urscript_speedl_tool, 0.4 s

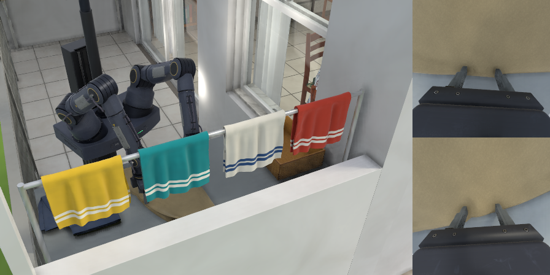R -280 1326 1328, 0 100 1, 43 0 -90, 65. L -62 1324 1431, 0 100 0, -44 1 90, 65. Base. Camera 2143, 0 60 80, 100 0 0

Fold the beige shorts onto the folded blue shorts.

speedl(in_tool([0.000, 0.000, 0.000, 0.00, 0.00, 0.00]), a=5) # right
rq_move(128) # right
speedl(in_tool([0.000, 0.000, 0.001, -0.01, 0.00, 0.00]), a=5) # left
rq_move(127) # left
set_base([0.000, 0.000, 0.000])
